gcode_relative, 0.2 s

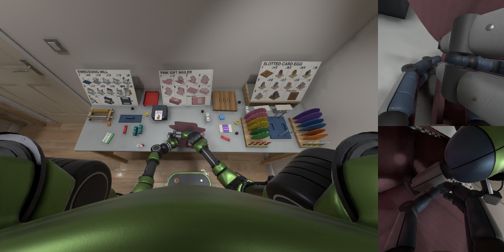R 451 96 82, 36 78 -51, -37 62 70, 5, tips 0 -11 145, 12 11 147, -12 11 147. L 464 95 25, 79 -19 -59, -9 -98 20, 1, tips 0 9 144, 12 -7 146, -12 -10 146. Base. Head 0 64. Camera 93 0 951, 43 0 -90, 0 -100 0

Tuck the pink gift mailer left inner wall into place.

T1 G91 G1 X-0.2 Y2.2 Z-0.5 A0.0 B0.0 C0.0 S9.3
T2 G91 G1 X0.0 Y0.0 Z0.0 A0.0 B0.0 C0.0 S0.0
